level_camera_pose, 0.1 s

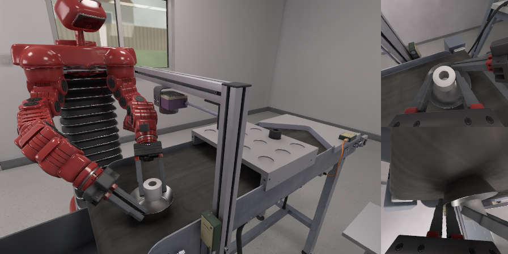R -119 380 381, 80 59 -13, 35 -27 90, 6. L -95 351 435, 23 62 -75, -96 0 -29, 49. Camera 1235, 1 35 93, 100 -2 0
R470595345580559487535473590006 L476588359523562425404500471049

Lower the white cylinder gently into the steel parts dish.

R470595345580558487535473590006 L476590359523562425404500471039
